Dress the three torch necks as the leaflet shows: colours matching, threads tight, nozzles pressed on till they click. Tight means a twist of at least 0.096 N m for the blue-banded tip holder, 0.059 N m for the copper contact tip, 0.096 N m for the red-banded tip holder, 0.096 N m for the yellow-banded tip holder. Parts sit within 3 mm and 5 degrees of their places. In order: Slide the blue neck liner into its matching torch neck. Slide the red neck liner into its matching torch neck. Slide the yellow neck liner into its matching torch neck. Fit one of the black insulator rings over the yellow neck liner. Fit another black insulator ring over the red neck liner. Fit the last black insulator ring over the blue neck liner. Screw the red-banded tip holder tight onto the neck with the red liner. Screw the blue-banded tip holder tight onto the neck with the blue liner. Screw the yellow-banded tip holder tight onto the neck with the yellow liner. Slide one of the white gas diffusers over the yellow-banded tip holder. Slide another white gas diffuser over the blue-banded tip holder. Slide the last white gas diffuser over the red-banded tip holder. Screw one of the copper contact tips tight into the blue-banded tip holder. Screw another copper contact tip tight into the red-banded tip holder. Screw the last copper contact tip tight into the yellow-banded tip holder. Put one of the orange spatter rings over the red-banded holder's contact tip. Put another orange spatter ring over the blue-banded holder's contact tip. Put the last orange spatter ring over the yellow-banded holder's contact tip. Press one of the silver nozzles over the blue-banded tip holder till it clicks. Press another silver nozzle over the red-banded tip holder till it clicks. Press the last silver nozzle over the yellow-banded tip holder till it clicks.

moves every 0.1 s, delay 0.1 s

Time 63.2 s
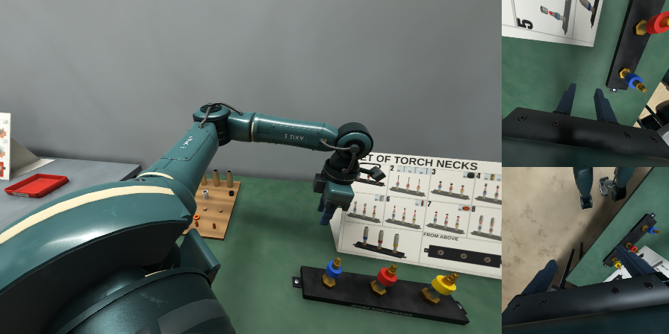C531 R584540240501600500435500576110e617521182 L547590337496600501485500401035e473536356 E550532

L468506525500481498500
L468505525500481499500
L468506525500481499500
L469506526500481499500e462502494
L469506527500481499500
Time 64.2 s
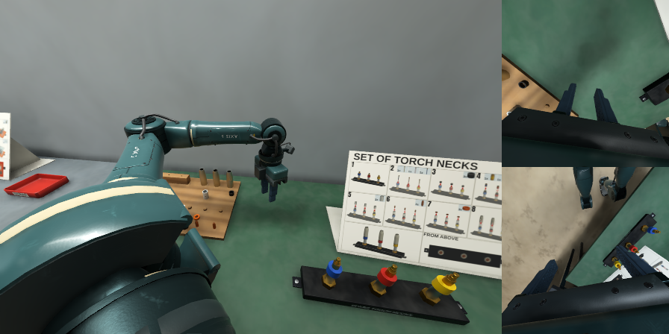C531 R584540240501600500435500576110e617521182 L513596364500600500553499415035e437542349 E550532

L469506528500481501500
L470506528500481501500
L469506528501480500500
L469505528501481500500
L469506528500481500500
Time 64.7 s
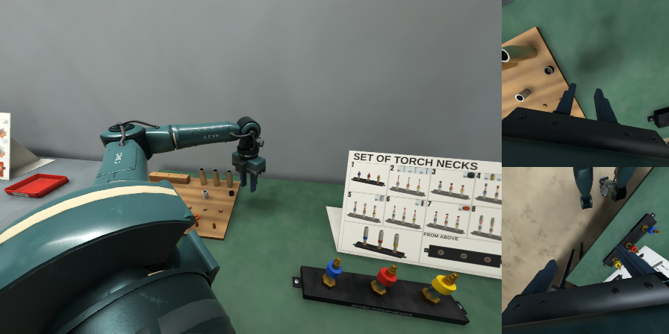C531 R584540240501600500435500576110e617521182 L496599379500600500579500439035e428544344 E550532

L471508527500481500500
L474510524500481500500
L481513517500481501500
L488516510500482501500
L495514505501488500500
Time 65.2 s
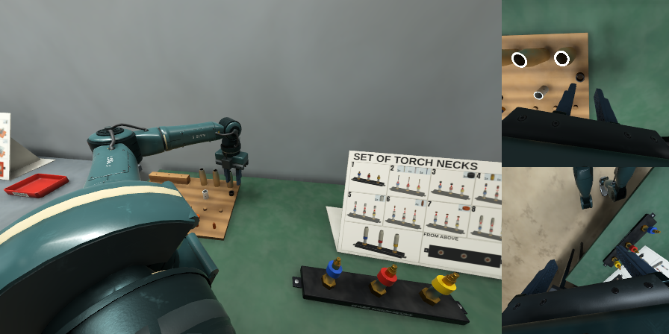C531 R584540240501600500435500576110e617521182 L484604390500600499594499466035e426545343 E550532

L499510501
hold
L500502500
L500500500
hold
hold
